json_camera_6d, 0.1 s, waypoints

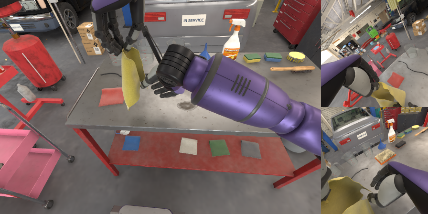R -54 -110 721, -63 22 74, 69 -29 67, 30, tips 26 54 218, 37 110 219, 7 111 219, -22 111 213, -48 115 191. L -132 -229 559, -11 62 77, 96 27 -8, 0, tips 26 -73 215, 37 -97 219, 7 -95 218, -22 -92 213, -49 -96 191. Camera 1506, -6 -66 -75
{"right": {"position": [-0.054, -0.110, 0.721], "rotation": [-0.366, -0.930, -0.031, 0.685, -0.292, 0.667], "gripper": 0.030, "thumb": [0.026, 0.054, 0.218], "index": [0.037, 0.110, 0.219], "middle": [0.007, 0.111, 0.219], "ring": [-0.022, 0.111, 0.213], "little": [-0.048, 0.115, 0.191]}, "left": {"position": [-0.132, -0.229, 0.559], "rotation": [0.263, -0.733, 0.628, 0.959, 0.271, -0.085], "gripper": 0.000, "thumb": [0.026, -0.073, 0.215], "index": [0.037, -0.097, 0.219], "middle": [0.007, -0.095, 0.218], "ring": [-0.022, -0.092, 0.213], "little": [-0.049, -0.096, 0.191]}}

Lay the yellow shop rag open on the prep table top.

{"right": {"position": [-0.054, -0.113, 0.721], "rotation": [-0.361, -0.932, -0.032, 0.690, -0.290, 0.663], "gripper": 0.025, "thumb": [0.026, 0.059, 0.218], "index": [0.037, 0.106, 0.219], "middle": [0.007, 0.107, 0.219], "ring": [-0.022, 0.106, 0.213], "little": [-0.048, 0.110, 0.191]}, "left": {"position": [-0.132, -0.229, 0.559], "rotation": [0.267, -0.730, 0.629, 0.958, 0.273, -0.089], "gripper": 0.000, "thumb": [0.029, -0.089, 0.209], "index": [0.036, -0.085, 0.215], "middle": [0.007, -0.092, 0.216], "ring": [-0.022, -0.093, 0.213], "little": [-0.049, -0.097, 0.191]}}
